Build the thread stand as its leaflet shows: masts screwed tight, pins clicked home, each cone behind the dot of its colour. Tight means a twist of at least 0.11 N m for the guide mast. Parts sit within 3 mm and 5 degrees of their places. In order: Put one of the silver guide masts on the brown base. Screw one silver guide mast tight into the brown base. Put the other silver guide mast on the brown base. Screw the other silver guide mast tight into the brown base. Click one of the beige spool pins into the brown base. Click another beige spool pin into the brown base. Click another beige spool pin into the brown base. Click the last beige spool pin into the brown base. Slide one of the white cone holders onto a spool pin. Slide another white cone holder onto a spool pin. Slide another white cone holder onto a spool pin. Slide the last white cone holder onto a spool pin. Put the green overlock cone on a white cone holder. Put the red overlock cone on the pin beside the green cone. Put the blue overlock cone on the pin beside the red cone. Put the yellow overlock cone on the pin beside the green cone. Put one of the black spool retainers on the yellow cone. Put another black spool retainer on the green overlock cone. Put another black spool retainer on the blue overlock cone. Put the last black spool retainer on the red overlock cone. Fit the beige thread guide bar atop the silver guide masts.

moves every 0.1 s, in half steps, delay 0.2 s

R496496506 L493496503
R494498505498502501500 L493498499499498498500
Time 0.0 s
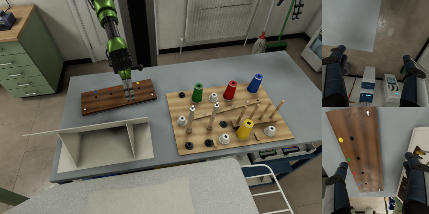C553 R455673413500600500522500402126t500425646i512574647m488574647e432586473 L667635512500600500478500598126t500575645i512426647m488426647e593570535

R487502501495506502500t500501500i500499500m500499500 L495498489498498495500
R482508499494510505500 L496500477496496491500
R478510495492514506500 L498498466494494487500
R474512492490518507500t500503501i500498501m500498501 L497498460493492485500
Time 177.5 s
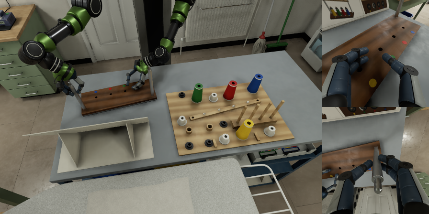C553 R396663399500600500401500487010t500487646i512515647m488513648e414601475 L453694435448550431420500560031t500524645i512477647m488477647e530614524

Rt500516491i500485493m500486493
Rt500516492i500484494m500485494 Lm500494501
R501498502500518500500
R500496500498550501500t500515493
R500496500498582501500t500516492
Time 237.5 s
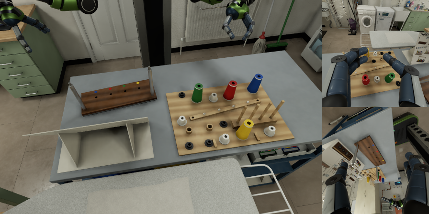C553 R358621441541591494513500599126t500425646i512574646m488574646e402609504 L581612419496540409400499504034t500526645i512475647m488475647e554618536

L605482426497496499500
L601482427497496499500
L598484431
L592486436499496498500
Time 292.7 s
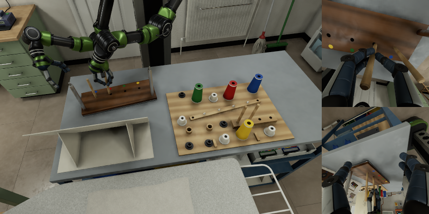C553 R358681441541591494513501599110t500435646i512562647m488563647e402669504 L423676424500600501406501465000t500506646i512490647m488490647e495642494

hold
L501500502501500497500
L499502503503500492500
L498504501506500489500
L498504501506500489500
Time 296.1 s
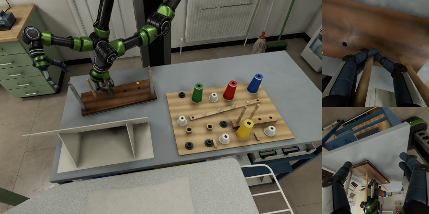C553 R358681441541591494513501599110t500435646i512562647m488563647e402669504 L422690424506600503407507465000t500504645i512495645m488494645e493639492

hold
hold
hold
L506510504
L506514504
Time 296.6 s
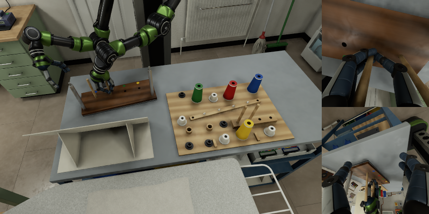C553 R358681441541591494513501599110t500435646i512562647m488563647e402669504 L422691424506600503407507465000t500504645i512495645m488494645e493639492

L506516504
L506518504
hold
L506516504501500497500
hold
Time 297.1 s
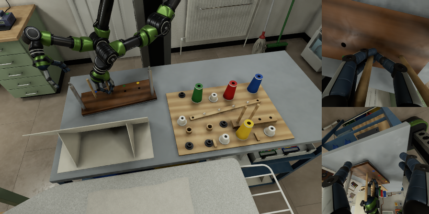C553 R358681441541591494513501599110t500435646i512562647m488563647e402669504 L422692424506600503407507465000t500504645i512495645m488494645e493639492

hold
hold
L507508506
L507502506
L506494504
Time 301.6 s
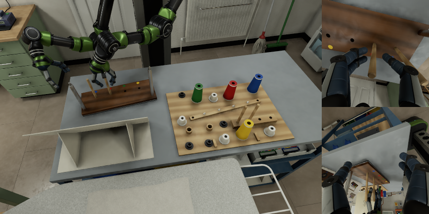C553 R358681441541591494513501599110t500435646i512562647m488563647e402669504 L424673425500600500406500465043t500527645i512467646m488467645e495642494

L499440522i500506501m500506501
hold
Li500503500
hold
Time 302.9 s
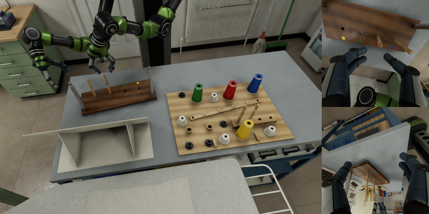C553 R358681441541591494513501599110t500435646i512562647m488563647e402669504 L428658431500600500407500464038t500528645i512473647m488473646e495642494

L589490525500496500500
L603494523500494500500
L614494523502494499500
L619494525502494499500
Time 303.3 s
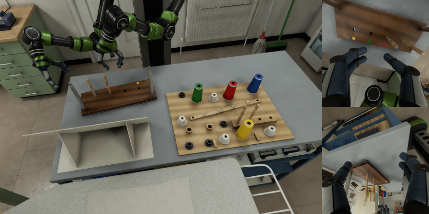C553 R358681441541591494513501599110t500435646i512562647m488563647e402669504 L443656435499600500408499461038t500528645i512473647m488473646e502650497

L624494527501494497500
L626494526501492497500
L627494528
L627494528502492499500
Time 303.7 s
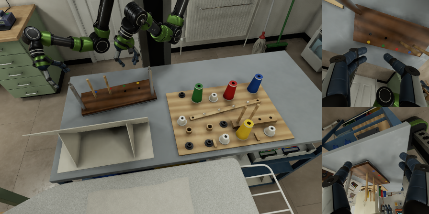C553 R358681441541591494513501599110t500435646i512562647m488563647e402669504 L463655439500600500409500458038t500528645i512473647m488473646e512657500

L626494526502492499500
L624492516502490499500
L620490502501486497500
L617486482499482498500
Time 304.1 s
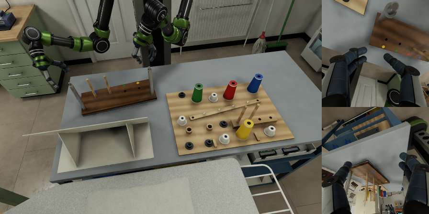C553 R358681441541591494513501599110t500435646i512562647m488563647e402669504 L481654442499600500411500454038t500528645i512473647m488473646e522663502

L615482463499476498500
L613480448500474500500
L612480442502472499500
L611482440502470499500
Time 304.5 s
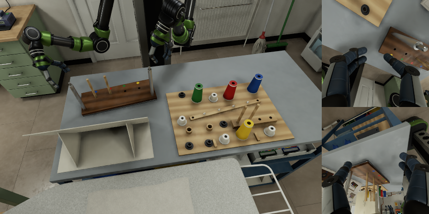C553 R358681441541591494513501599110t500435646i512562647m488563647e402669504 L500652438500600500418500443038t500528645i512473647m488473646e530663500

L610482443499470498500
L609484446499470498500
L611486445499470498500
L612490442499470498500
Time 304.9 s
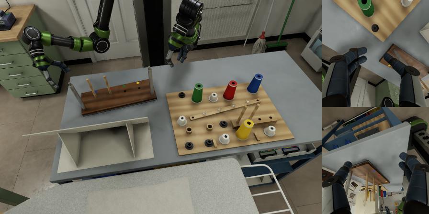C553 R358681441541591494513501599110t500435646i512562647m488563647e402669504 L520649427500600501430500429038t500528645i512473647m488473646e538660494

L612492438497470499500m500501500
L610496439498470501500
L610498439500470500500
L610498439500470500500
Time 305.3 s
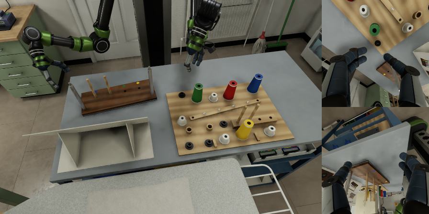C553 R358681441541591494513501599110t500435646i512562647m488563647e402669504 L539648416499600501443500418037t500528645i512473647m488473646e546656489

L610498437499470498500
L610500437497470499500
L610500439497470499500t500499500
L611500440497470499500i500501500
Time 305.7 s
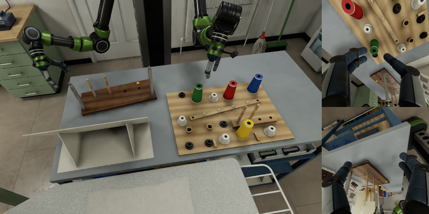C553 R358681441541591494513501599110t500435646i512562647m488563647e402669504 L554648407499600501456501410037t500528645i512473647m488473646e554652484

L609498441499470498500
L607500440499470498500
L604502435499470498500
L600504430497470499500
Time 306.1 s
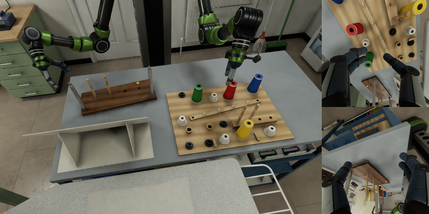C553 R358681441541591494513501599110t500435646i512562647m488563647e402669504 L573648396499600501472501404036t500527645i512474646m488473646e562645479

L595504424497472499500
L591508421497474499500
L582514421497476499500
L567536434497482499500
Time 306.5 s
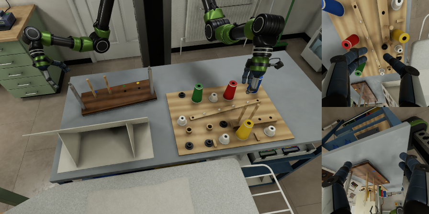C553 R358681441541591494513501599110t500435646i512562647m488563647e402669504 L590650382499600501490501400036t500527645i512474646m488473646e569634473

L546558452497488499500
L526580475
L513590490497496499500
L504594498
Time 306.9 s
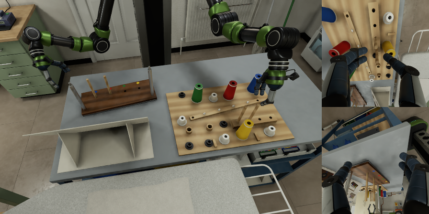C553 R358681441541591494513501599110t500435646i512562647m488563647e402669504 L598659374499600501497501400036t500527645i512474646m488473646e572627470

L503590501
L501580502
L501570502
L499558503
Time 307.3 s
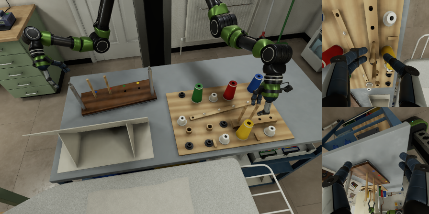C553 R358681441541591494513501599110t500435646i512562647m488563647e402669504 L599674374500600501498501400036t500527645i512474646m488473646e572631472

L499546503
L500530504
hold
hold
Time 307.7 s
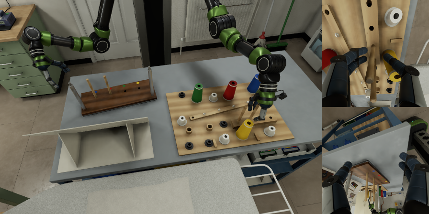C553 R358681441541591494513501599110t500435646i512562647m488563647e402669504 L599681374500600500498500400036t500527645i512474646m488473646e571633473

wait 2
L500498504t500495500i500505500m500508500
L499498507m500504500
Lt500495500i500505500m500505500
Lt500495500i500505500m500505500
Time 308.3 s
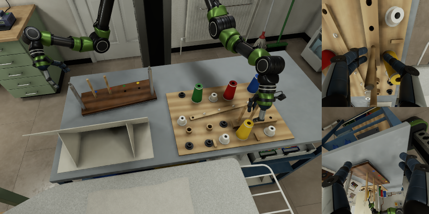C553 R358681441541591494513501599110t500435646i512562647m488563647e402669504 L598682374500600500498500400031t500525645i512476647m488477646e571633473

Lt500495500i500505500
L502498504t500495500i500505500m500505500
Lt500495500i500505500m500505500
Lt500495500i500505500m500505500
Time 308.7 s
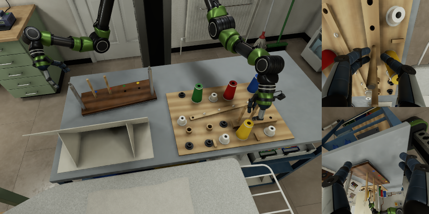C553 R358681441541591494513501599110t500435646i512562647m488563647e402669504 L598682374500600500498500400019t500518645i512482647m488482646e571634474

Lt500495500i500505500m500505500
Lt500495500i500505500m500505500
Lt500495500i500505500m500505500
Lt500495500i500505500m500505500
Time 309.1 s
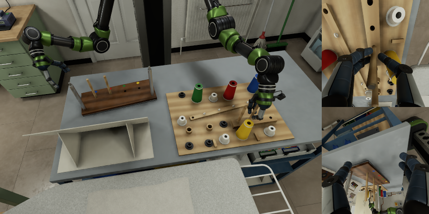C553 R358681441541591494513501599110t500435646i512562647m488563647e402669504 L598682374500600500498500400008t500513645i512487647m488487647e571634474

Lt500499500i500505500m500505500
Lt500501500i500500499m500506500
Lt500496498i500503498m500503498
Lt500493497i500503498m500503498
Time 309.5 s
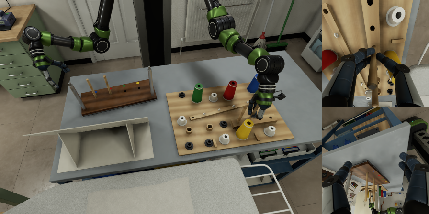C553 R358681441541591494513501599110t500435646i512562647m488563647e402669504 L598682374500600500498500400002t500511646i512491647m488492647e571634474

Lt500495498m500501498
Lt500496499
hold
hold
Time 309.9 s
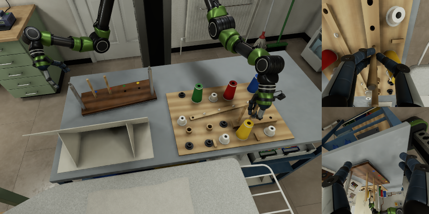C553 R358681441541591494513501599110t500435646i512562647m488563647e402669504 L598682374500600500498500400000t500509645i512491646m488492647e571634474

L501496502
L501492502
L501486502
L502478504
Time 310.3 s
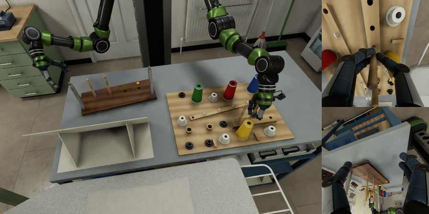C553 R358681441541591494513501599110t500435646i512562647m488563647e402669504 L598681374500600500498500400000t500509646i512491646m488491646e571634474

L502470504t500496498m500503499
L502464505
L502460505
L502454504
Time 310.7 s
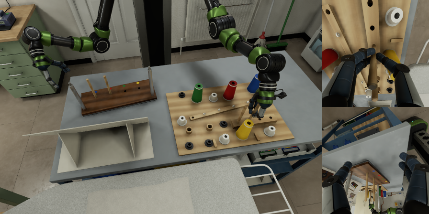C553 R358681441541591494513501599110t500435646i512562647m488563647e402669504 L598678374500600500498500400000t500509645i512491646m488491646e571633473

L499448507500502500500
L493440510500504500500
L484436523502508499500
L474432534502514499500
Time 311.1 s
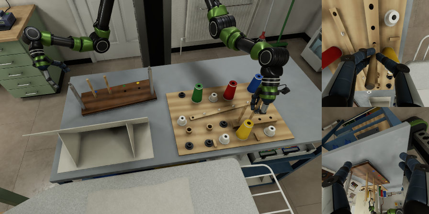C553 R358681441541591494513501599110t500435646i512562647m488563647e402669504 L598669375500600500497500400000t500508645i512491646m488491646e571632473

L460428551500520500500
L448424563501526502500
L437424573501528502500
L430430574501530502500
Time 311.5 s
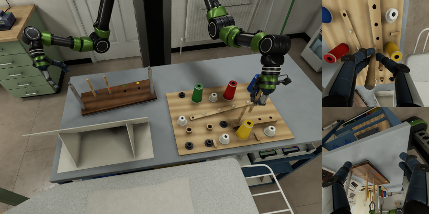C553 R358681441541591494513501599110t500435646i512562647m488563647e402669504 L592658382500600500488500401000t500508645i512491646m488491646e570636475

L421448573503528501500
L413468570503528501500
L403486571503526501500
L395496568501526502500
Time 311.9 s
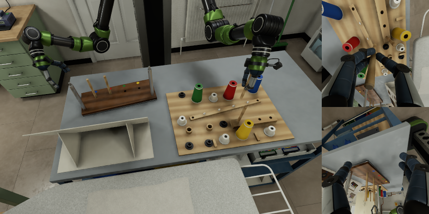C553 R358681441541591494513501599110t500435646i512562647m488563647e402669504 L582649392500600500474500404000t500508645i512491646m488491646e565642478

L392498567501526502500
L393498564503526501500
L395500563503526501500
L396502561503526501500
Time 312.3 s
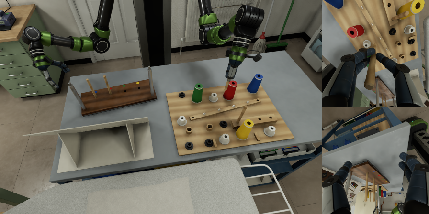C553 R358681441541591494513501599110t500435646i512562647m488563647e402669504 L564648402500600500460500409000t500508645i512491646m488491646e558650483

L394504562501526502500
L392504562501526502500
L391504565501526502500
L393502564501524502500
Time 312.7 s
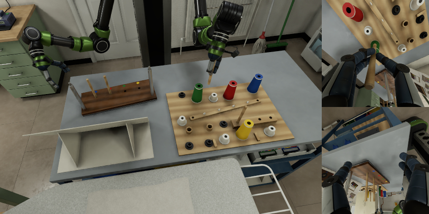C553 R358681441541591494513501599110t500435646i512562647m488563647e402669504 L547648412500600500446500416000t500508645i512491646m488491646e550655487

L393504564501526502500
L393508564501526502500
L393512564500528500500
L393516564500528500500
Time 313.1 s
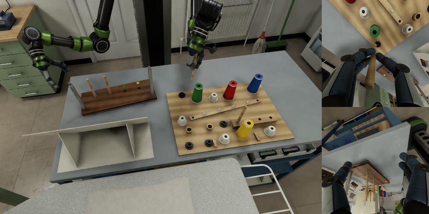C553 R358681441541591494513501599110t500435646i512562647m488563647e402669504 L528649422500600500435500424000t500508645i512491646m488491646e541659492

L392518562500528500500
L392522562503528501500
L394522562501528502500
L396522561501528502500
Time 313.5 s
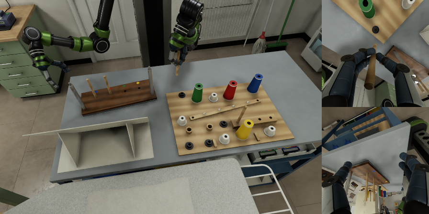C553 R358681441541591494513501599110t500435646i512562647m488563647e402669504 L510652432501600500423500436000t500508645i512491646m488491646e533663498

L394522553501528502500
L392526543501526502500
L389532522501522502500
L389538502500520500500
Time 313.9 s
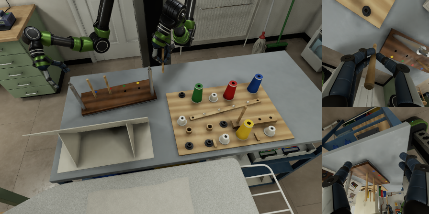C553 R358681441541591494513501599110t500435646i512562647m488563647e402669504 L492655441500600500414501449000t500508645i512491646m488491646e526665503

L390542484500518500500
L392542475498516501500
L394542469499514503500
L396540464499510503500
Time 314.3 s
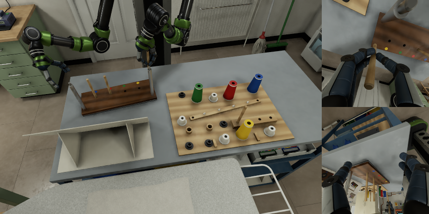C553 R358681441541591494513501599110t500435646i512562647m488563647e402669504 L471663440501600501408501460000t500508645i512491646m488491646e519663504

L404540463
L413536463
L425532466
L435526473
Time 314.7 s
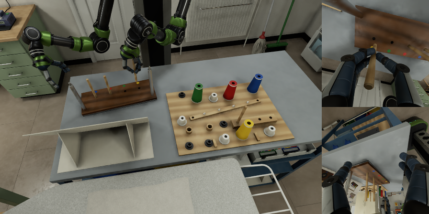C553 R358681441541591494513501599110t500435646i512562647m488563647e402669504 L456669435501600501407501464000t500508645i512491646m488491646e512658501

L445520477
L457516482
L473514490
L489512496
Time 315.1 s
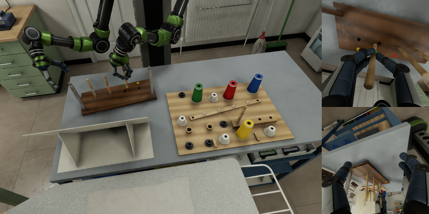C553 R358681441541591494513501599110t500435646i512562647m488563647e402669504 L445674430501600501407501464000t500508645i512491646m488491646e507654499

L498510501
L502508504
hold
hold
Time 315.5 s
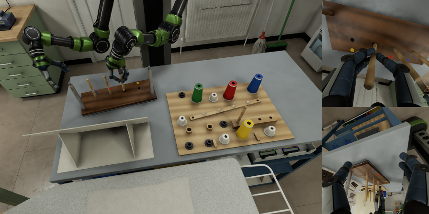C553 R358681441541591494513501599110t500435646i512562647m488563647e402669504 L442676429500600501407500464000t500508645i512491646m488491646e507654499

hold
L502500504499500498500
L503502503500500496500
L504504505501500493500
L502504505501500493500
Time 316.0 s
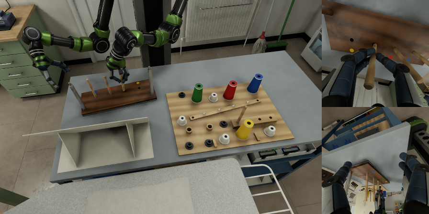C553 R358681441541591494513501599110t500435646i512562647m488563647e402669504 L442677429501600501407501464000t500508645i512491646m488491646e506654499

L502504505
hold
L502504504
L502506504
